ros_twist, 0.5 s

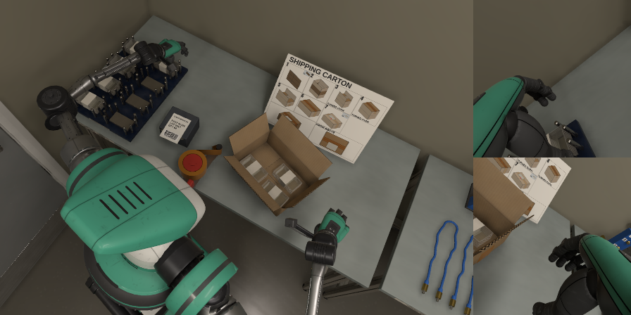R 431 -333 1059, 14 2 -99, 99 8 14, 62, tips 15 8 125, 21 86 125, 4 86 126, -13 86 122, -27 88 109. L 578 494 964, 20 3 -98, -96 -18 -21, 75, tips 15 -2 125, 24 -92 125, 6 -92 126, -10 -40 66, -21 -39 59. Base. Camera -2 -267 2122, 35 24 -91, 69 -72 8

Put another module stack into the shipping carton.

right_twist: {linear: {x: 0.000, y: 0.000, z: 0.000}, angular: {x: 0.00, y: 0.00, z: 0.00}}
right_gripper: {position: 0.063}
right_thumb: {thumb_x: 0.000, thumb_y: 0.000, thumb_z: 0.000}
right_index: {index_x: 0.000, index_y: 0.000, index_z: 0.000}
right_middle: {middle_x: 0.000, middle_y: 0.000, middle_z: 0.000}
right_ring: {ring_x: 0.000, ring_y: 0.000, ring_z: 0.000}
right_little: {little_x: 0.000, little_y: 0.000, little_z: 0.000}
left_twist: {linear: {x: 0.002, y: 0.142, z: -0.094}, angular: {x: 0.00, y: 0.00, z: 0.13}}
left_gripper: {position: 0.075}
left_thumb: {thumb_x: 0.000, thumb_y: 0.000, thumb_z: 0.000}
left_index: {index_x: 0.000, index_y: 0.000, index_z: 0.000}
left_middle: {middle_x: 0.000, middle_y: 0.000, middle_z: 0.000}
left_ring: {ring_x: 0.000, ring_y: 0.000, ring_z: 0.000}
left_little: {little_x: 0.000, little_y: 0.000, little_z: 0.000}
cmd_vel: {linear: {x: 0.000, y: 0.000}, angular: {z: 0.000}}
